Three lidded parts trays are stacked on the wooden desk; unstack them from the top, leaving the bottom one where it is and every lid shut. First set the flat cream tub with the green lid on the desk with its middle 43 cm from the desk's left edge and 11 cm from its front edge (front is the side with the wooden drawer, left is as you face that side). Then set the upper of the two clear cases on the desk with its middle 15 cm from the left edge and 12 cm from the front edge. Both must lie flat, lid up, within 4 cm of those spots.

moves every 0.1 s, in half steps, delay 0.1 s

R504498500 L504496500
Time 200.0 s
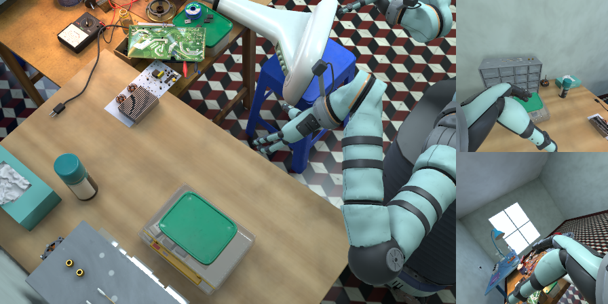C563 R554706451401512498498497600081t513490603i518589604m503589605e622677490 L513718374449570550560487579081t513510603i518411604m503411605e554711303

R504492500e503492496 L504492500
R506480499e510470489 L506480499e502484499
R507466497501500502500e516452482 L505466497501500502500e505468497
R507454497e517442481 L507456497e507456497
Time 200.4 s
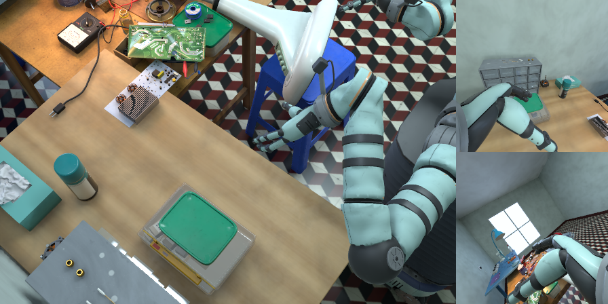C563 R554703451401511498498497600081t513490603i518589604m503589605e623674489 L513716374449570550560487579081t513510603i518411604m503411605e555709303

R506448499e521440483 L508446498e507444497
R504446500e520442486 L504444500e508442498
R503454501e515452489 L503454501e507448497
R502460504e511456490 L503458501e507452497
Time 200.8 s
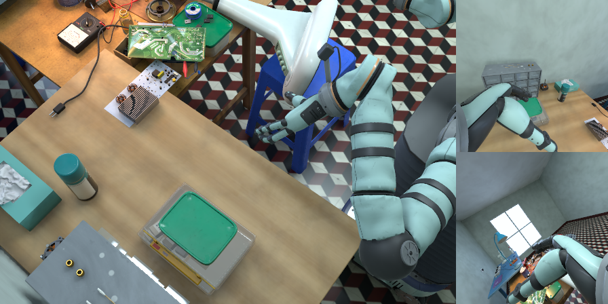C563 R555692450401511498498497600081t513490603i518589604m503589605e628660485 L514705374448570550560487579081t513510603i518411604m503411605e556698302

R503460501e511456490 L503458501e507450497
R504458500e511456490 L503458501e507450497
R504460500e509458491 L504460500e507452497
R503462501e506458490 L504460500e507452497
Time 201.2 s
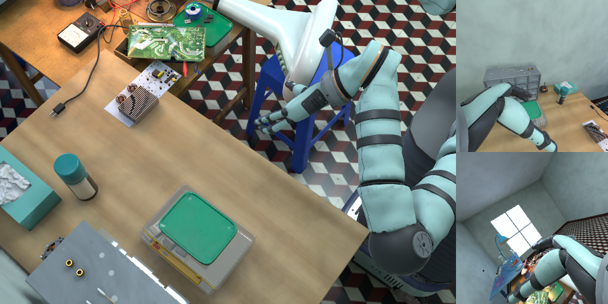C563 R555684450401511498498497600081t513490603i518589604m503589605e631650483 L513696374448570550560487579081t513510603i518411604m503411605e558686302

R503460501e506456490 L503456501e507450497
R503458501e508454489 L503456501e505448497
R504458503e508454489 L503458501e505448497
R503458501e508452489 L503458501e506448499
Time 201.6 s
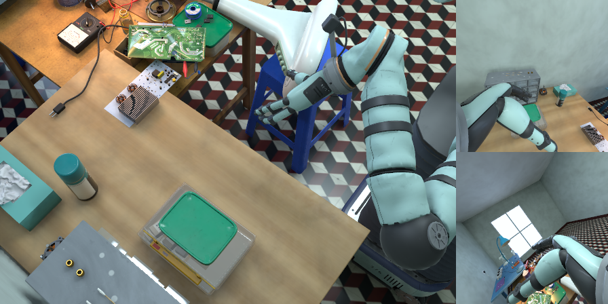C563 R554675451401511498498497600081t513490603i518589604m503589605e633640481 L513687374448570550560487579081t513510603i518411604m503411605e559675301

R501462502e506454488 L503460501e505450497
R501472502e501460488 L503470501e505456497
Re499474489 Le502474499
R504496503499500498500 L503496501
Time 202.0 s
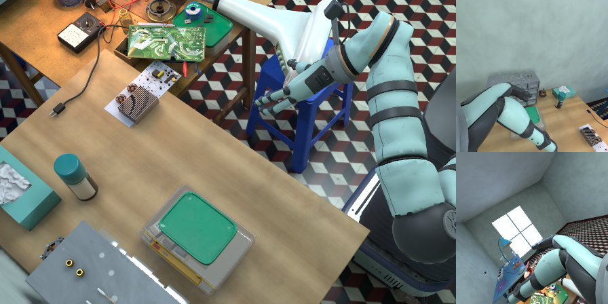C563 R554669451401511498498497600081t513490603i518589604m503589605e634630478 L513681374448570550560487579081t513510603i518411604m503411605e561664301

L503496501499500498500
hold
hold
L504496500503498501500
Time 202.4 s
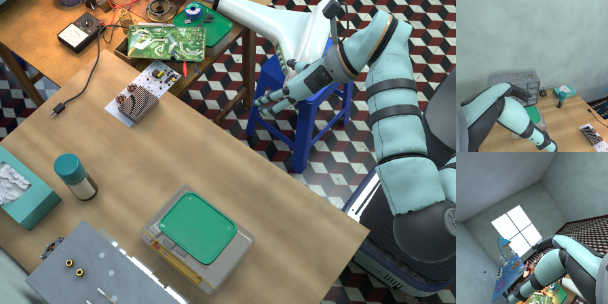C563 R554669451401512498498497600081t513490603i518589604m503589605e634629478 L513681374449570550559487579081t513510603i518411604m503411605e561662301

L497510495514488496500
L490526487527478487500t500499500
L482540480540466481500i500501500m500501500
L476550478547458478500t500498501i500502501m500503500
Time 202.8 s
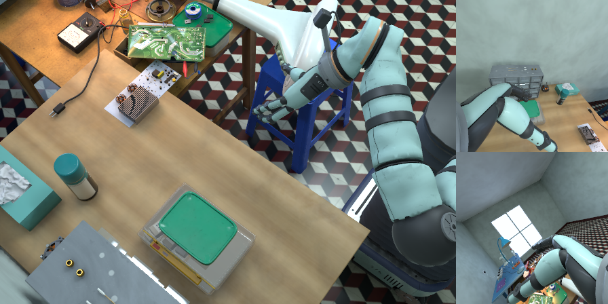C563 R554669451401512498498497600081t513490603i518589604m503589605e634629478 L511685373447566553548472583081t513510603i518411604m503411605e561665300

L471558476549452477500e498544490
L471562476551448476500t500497501i500503501
L471564476548448475500t500495501i500503501
L471564476545448474500t500490502i500506501m500502500
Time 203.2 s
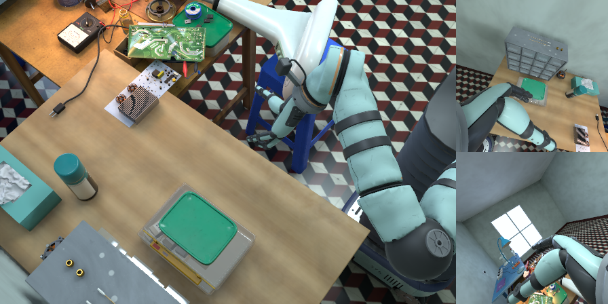C563 R554669451401512498498497600081t513490603i518589604m503589605e634629478 L503699367438556555509435576081t513507604i518414605m503413605e560674297

R504496500 L469568477544446472500t500497500i500503500m500504500
L466570476544444472500t500492501i500504501
L466572476540444472500t500502499i500499499m500502500
L467576478539442470500t500499500i500501500m500501500
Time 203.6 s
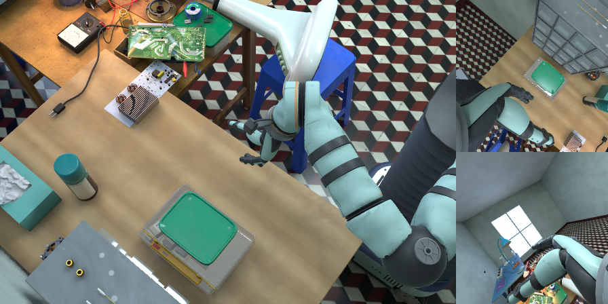C563 R554669451401512498498497600081t513490603i518589604m503589605e634629478 L495715362428553545466417544070t513500605i518418606m503417605e561682296

L467578478536440469500t500490501i500507501m500505501e488546512
L467580478534442468500t500501499i500501499m500503500
L470584479531440468500t500493500i500504500m500503500
L470586479526438466500t500506499i500497499m500500499
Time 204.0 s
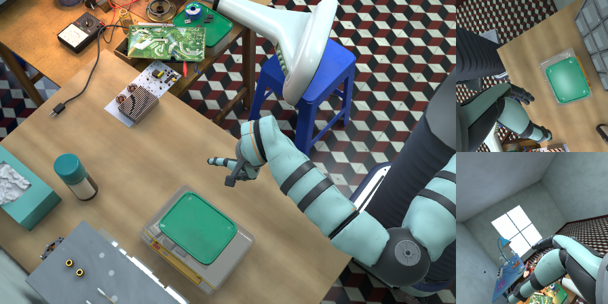C563 R554669451401512498498497600081t513490603i518589604m503589605e634629478 L487734356426561527436423499063t513497605i518422606m504420606e558691299

L471590481523438465500
L471592481521438466500
L476586483518442467500
L482580486513450472500
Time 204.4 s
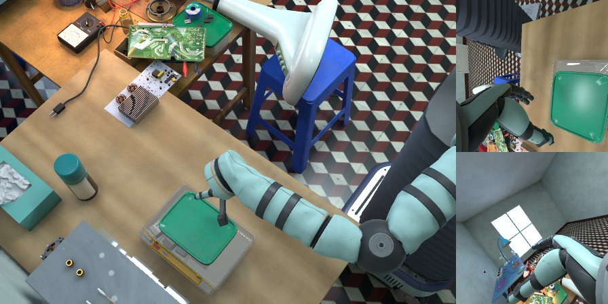C563 R554669451401512498498497600081t513490603i518589604m503589605e634629478 L480756351437578506429447454068t513501605i518420606m504420605e554703306

L489564490508460479500
L492550493505468482500
L495536494502476486500
L498526496502482490500
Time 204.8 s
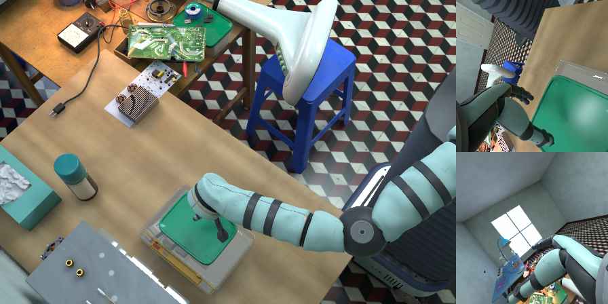C563 R554669451401512498498497600081t513490603i518589604m503589605e634629478 L477770349452588495438462432069t513501605i518420605m504420605e550711315

L502514499500490496500
L502500499
hold
hold
hold
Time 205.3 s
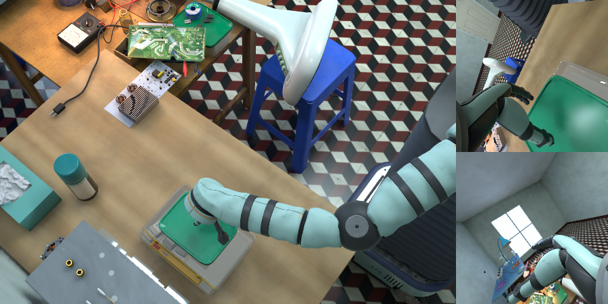C563 R554669451401512498498497600081t513490603i518589604m503589605e634629478 L477774348455589492441464428069t513501605i518420605m504420605e549713318

hold
L504494500
L505492502
hold
L504494500
hold
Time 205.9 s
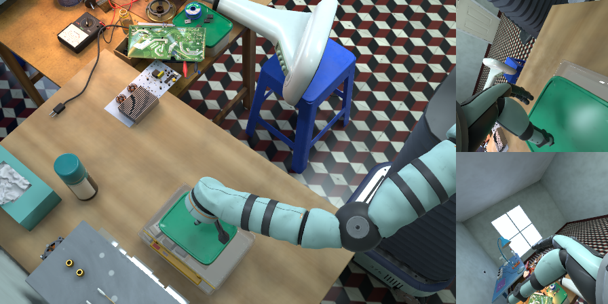C563 R554669451401512498498497600081t513490603i518589604m503589605e634629478 L477773348455589492441464428069t513501605i518420605m504420605e549712318

hold
L504512503
L505528506500498500500
L504530505
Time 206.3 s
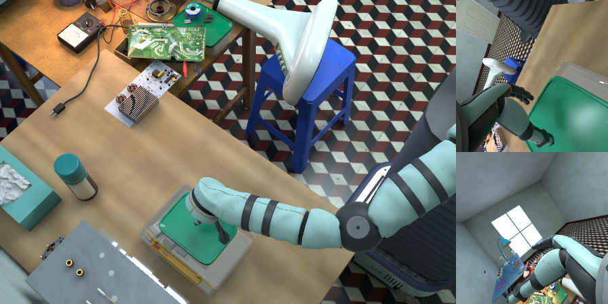C563 R554669451401512498498497600081t513490603i518589604m503589605e634629478 L477774348455589492441464428069t513501605i518420605m504420605e549713318

L504522500500500500500
L505514502
L505506502
L510502506
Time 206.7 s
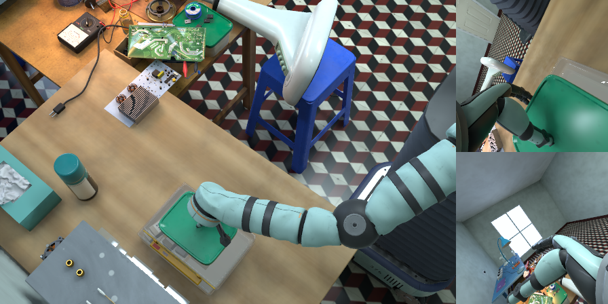C563 R554669451401512498498497600081t513490603i518589604m503589605e634629478 L477780349456589492441465428070t513502605i518420605m504420605e549716321

L513502514
L518500520t500496501
L523500525498500501500t501495501
L525504526490500507500t501494501
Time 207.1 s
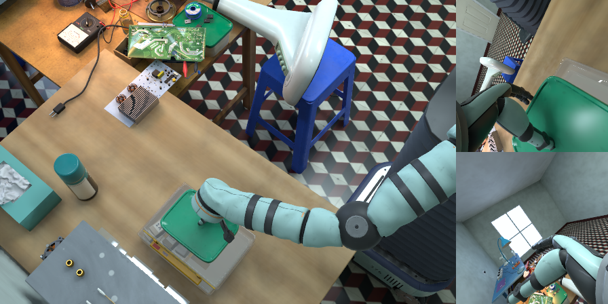C563 R554669451401512498498497600081t513490603i518589604m503589605e634629478 L480781352455589492441464428073t512505604i518420605m504420605e551717318

L526508527480500514500t502493501
L526510527475500518500t502493501
L524510526476500520500t502493501
L519510522478500519500t502493501
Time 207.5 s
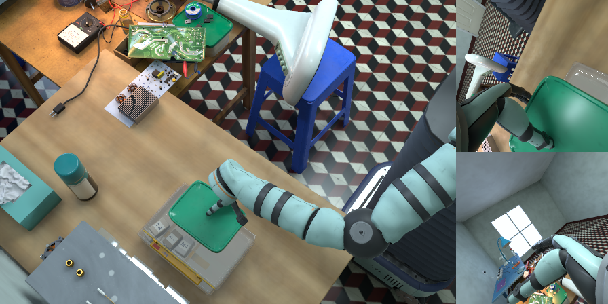C563 R554669451401512498498497600081t513490603i518589604m503589605e634629478 L484782357447582480446449433071t512504604i518420605m504420605e553717316

L515508517478500519500t502493501
L511498508483500515500t502492501
L505486502485500511500
L501484497482500513500t502494500
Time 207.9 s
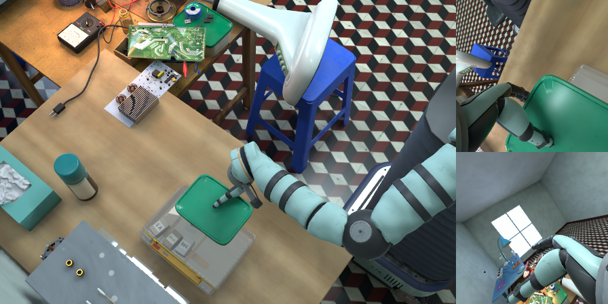C563 R554669451401512498498497600081t513490603i518589604m503589605e634629478 L486784360436570468454432443069t513501605i518420605m504420605e553718316

L501488497475500518500t501500500
L506496504473500522500t499504500
L509502509473500522500i500501500
L510504511475500521500t499503500
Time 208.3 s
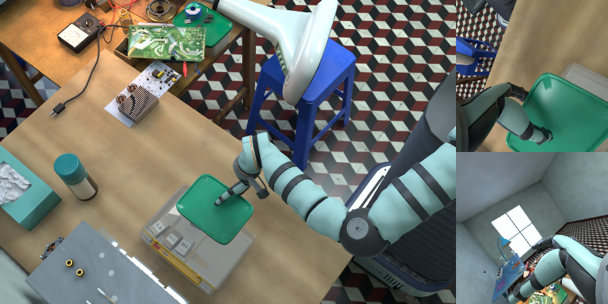C563 R554669451401512498498497600081t513490603i518589604m503589605e634629478 L486782359428555457464418456065t514497605i518420605m504420605e553718317

L511506508475500521500m500501501
L510506506473500522500t500497500i500502500m500502500
L507504506473500522500t500500499
L504502505474500524500t500497500i500503500m500502500
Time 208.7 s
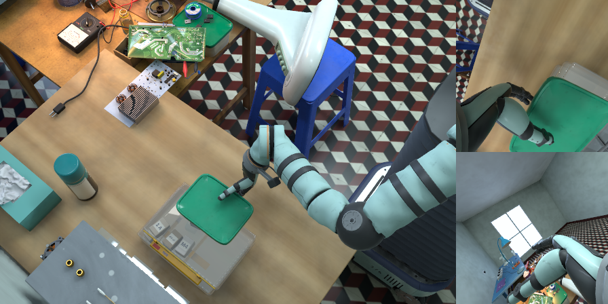C563 R554669451401512498498497600081t513490603i518589604m503589605e634629478 L487783361421533449478406473066t513500605i518421605m504421605e553723322

L503502501474500524500t500490500i500507500m500505500
L502500499473500522500t500498500i500501500m500501500
L501498497475500518500t499501500m500501500
L502498499485500511500m500499500
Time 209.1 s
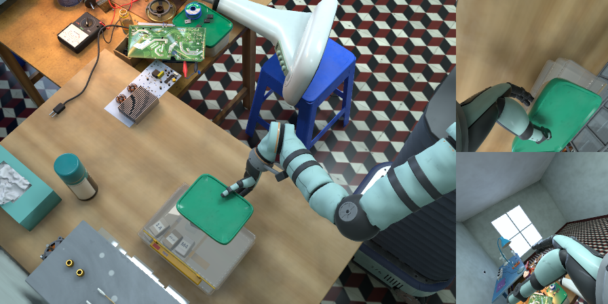C563 R554669451401512498498497600081t513490603i518589604m503589605e634629478 L487783361417508444495400493055t513493605i518426606m504425605e554728328

hold
L504496498
hold
Lt500499500i500502500m500503500
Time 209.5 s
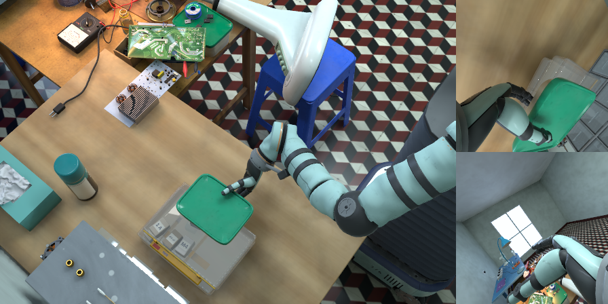C563 R554669451401512498498497600081t513490603i518589604m503589605e634629478 L487783361417501444500400500061t512497605i518424605m504424605e554730330

L502496499t500494500i500508500m500509500
Lt500490500i500511500m500512500
L501496497t500490500i500511500m500512500
Lt500491500i500512500m500512500
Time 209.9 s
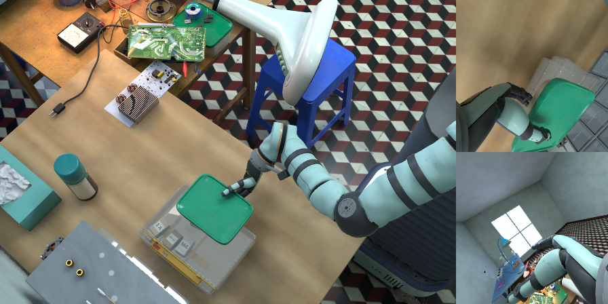C563 R554669451401512498498497600081t513490603i518589604m503589605e634629478 L487783360417501444500400499050t513493605i518430606m504431605e554730330

L501494497t500490500i500505500m500498500
Lt500500499i500501500m500498500
Lt500496499i500503499m500502499
L503494501t501490498i500511498m500507499
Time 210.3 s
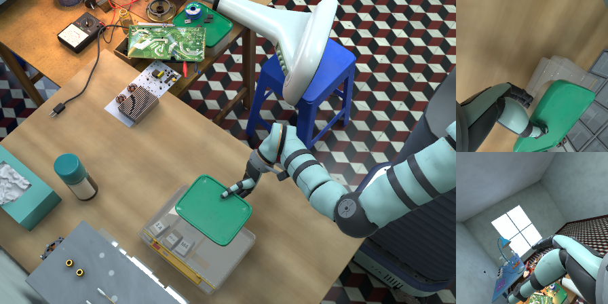C563 R554669451401512498498497600081t513490603i518589604m503589605e634629478 L486783360417501444499400499038t512486605i518436606m504435605e554729329

L503490501t502481496i499515496m500509498
L503486501t502480495i499515496
L504478500t502478495i499516496m500509498
L504470498499498503500t501478495
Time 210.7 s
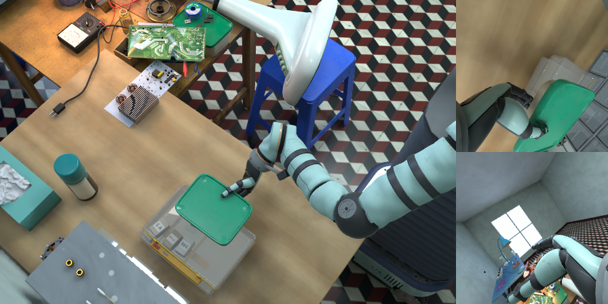C563 R554669451401512498498497600081t513490603i518589604m503589605e634629478 L486782360417501444499400499035t513486604i517439605m503438605e554729329

L502464499
L502458499498500501500m500508498
L503458501
L503462501
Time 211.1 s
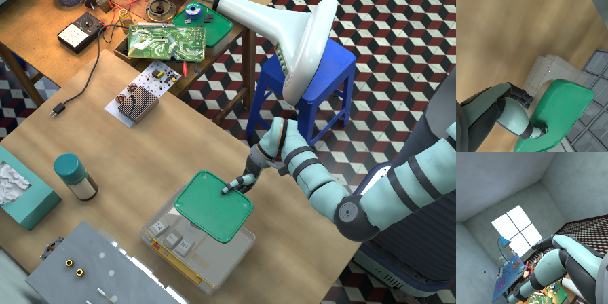C563 R554669451401512498498497600081t513490603i518589604m503589605e634629478 L487775360417500444500400500035t513486604i517439605m503439605e553727327

L503476501
hold
hold
hold
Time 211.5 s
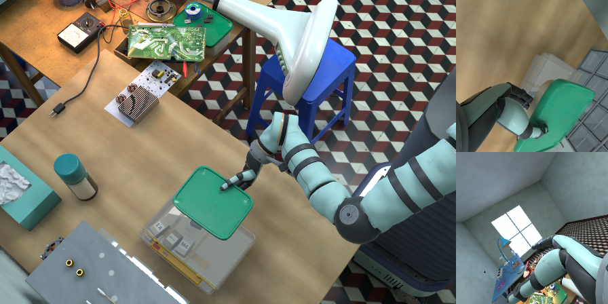C563 R554669451401512498498497600081t513490603i518589604m503589605e634629478 L487771360417500444500400500035t513486604i517439605m503439605e553726325

Lt500478495
hold
hold
Lm501508498
hold
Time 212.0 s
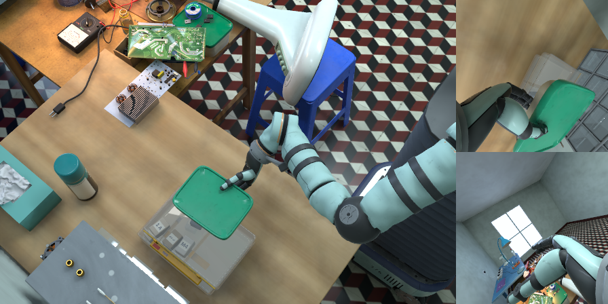C563 R554669451401512498498497600081t513490603i518589604m503589605e634629478 L487771360417500444500400500035t512486604i517439605m503439605e553726326

hold
hold
hold
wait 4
L505492529505508496500
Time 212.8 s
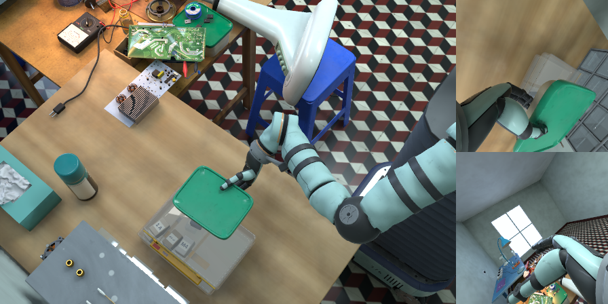C563 R554669451401512498498497600081t513490603i518589604m503589605e634629478 L487771360417500444500400500035t512486604i517439605m504439605e553726326

L509490560509516491500
L513488583510522489500
L512488594511524486500t502478495
L510486599513526485500
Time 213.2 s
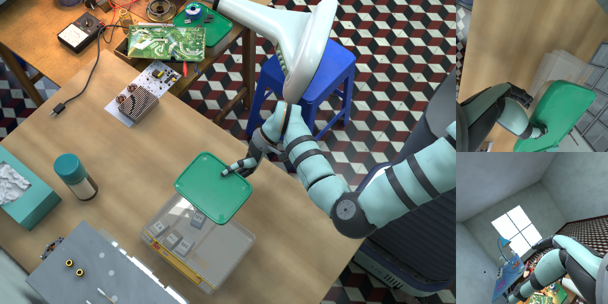C563 R554669451401512498498497600081t513490603i518589604m503589605e634629478 L488770371412508453494400495035t512486604i517439605m504439605e552726329

L510488595514526487500
L509504575511522490500
L508524554507516492500
L505554538506512493500
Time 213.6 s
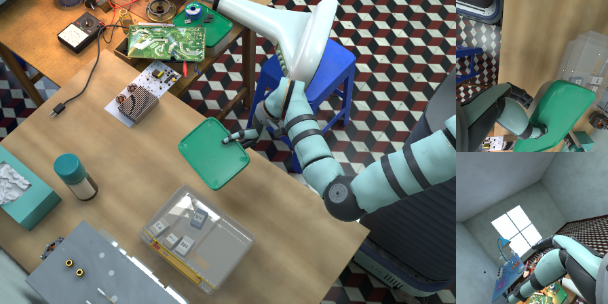C563 R554669451401512498498497600081t513490603i518589604m503589605e634629478 L489770392407520471482402488035t512486604i517439605m504439605e549727337

L505580529505508496500
L506586517504504498500
L504580509502504499500
L504564503
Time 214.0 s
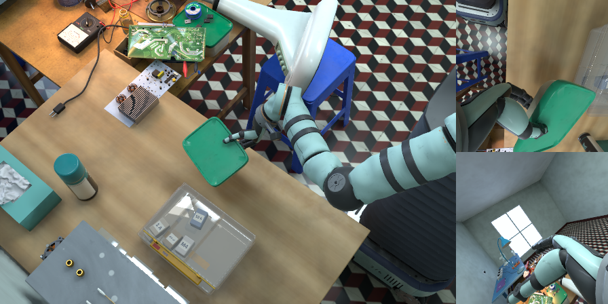C563 R554669451401512498498497600081t513490603i518589604m503589605e634629478 L489786399406525477478403486035t512486604i517439605m504439605e551731344

L504548500
L506536499
L504526498
L502520499i500515497
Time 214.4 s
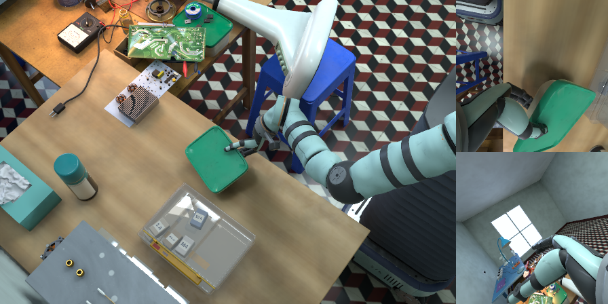C563 R554669451401512498498497600081t513490603i518589604m503589605e634629478 L490798399406525478478403486035t512486604i517439605m504439605e553734349

L503516501
Lm500508497
L504498500i500515496
L504496498
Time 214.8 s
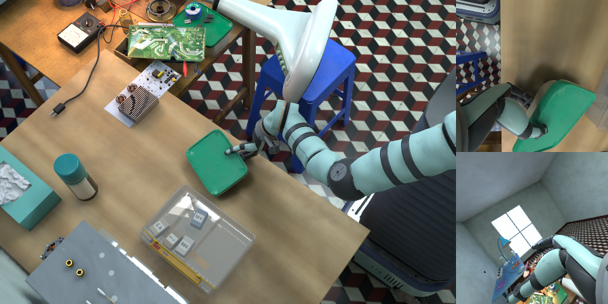C563 R554669451401512498498497600081t513490603i518589604m503589605e634629478 L490802399406525478477404486035t512486604i518439606m504439605e554736351

hold
hold
hold
L500494500500500500500t501486498i500509498m500505499
L499492498501500497500t500498500i500502500m500501500
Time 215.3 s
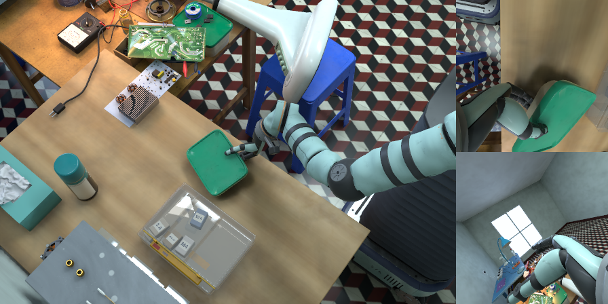C563 R554669451401512498498497600081t513490603i518589604m503589605e634629478 L490802399406525478477404486035t512486604i518439605m504439605e554736351

L499488498505500491500t500501500i500499500m500499500
L499484498510500484500
L496486495514500478500m500499500
L492490493518500472500t500500499i500500499
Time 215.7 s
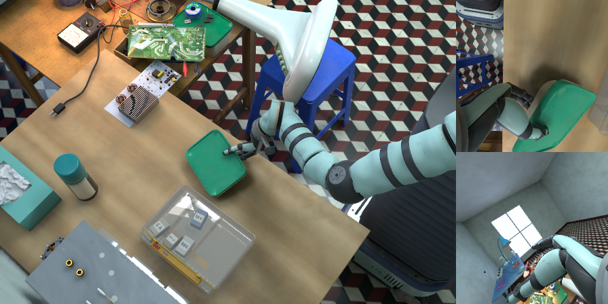C563 R554669451401512498498497600081t513490603i518589604m503589605e634629478 L489801399409538480466408480039t512488605i518437606m504437605e552733347

L489490492518500469500t500505500i500494500m500494500
L490492494518500469500t500503500m500495500
L491496495518500472500t500507500i500490500m500490499
L493498494517500474500t500501500i500497500m500494499
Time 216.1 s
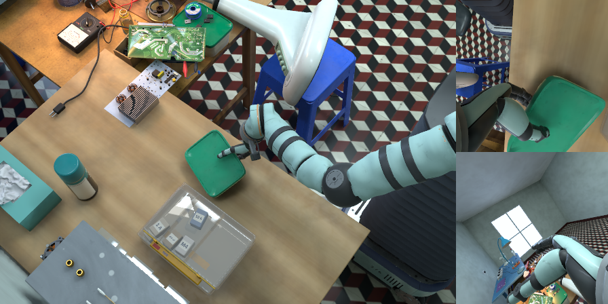C563 R554669451401512498498497600081t513490603i518589604m503589605e634629478 L487801397419557486449420469047t512491604i518432606m504432605e549729345

L499498498511500481500t500506500i500494500m500490499
L505496502t501510500i499490500m500488500
L514496507t501515499i499483498m500487500
L520496510i499483497
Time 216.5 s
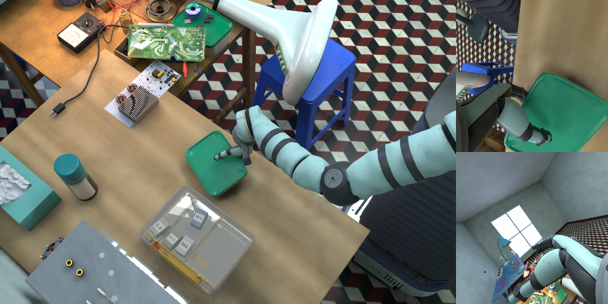C563 R554669451401512498498497600081t513490603i518589604m503589605e634629478 L487801398426566490440428465072t513502604i518419605m503417605e548728345

L527490516
L533482518497500504500i500497499m500498500
L535462519495500509500i500503501
L535438519493500514500
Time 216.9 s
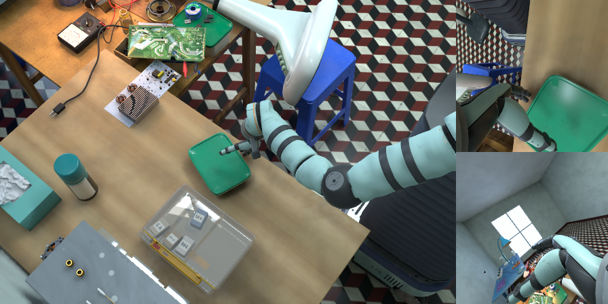C563 R554669451401512498498497600081t513490603i518589604m503589605e634629478 L493799401424565489442426466081t513508603i517409603m503413605e549728344

L530420517490500516500i500503501
L524418513489500514500
L513446509494500510500
L504480503
